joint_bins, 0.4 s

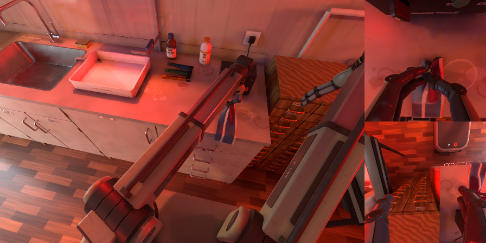R joints 26 114 166 0 -114 -116, 531 -410 1155, 0 0 -100, 0 100 0, 126, tips 0 -75 146, 12 74 147, -12 74 147. L joints -25 92 246 -1 -92 111, 656 -103 943, 0 2 -100, -6 -100 -2, 0, tips 0 5 143, 12 -7 144, -12 -6 145. Torso joints 655. Camera 31 14 1615, 56 12 -82, 21 -98 0

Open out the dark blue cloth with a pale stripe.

128 128 128 128 128 128 255 128 128 128 128 128 128 128 128 128 130 134 126 130 124 129 0 128 128 128 128 128 128 128 128 128 128
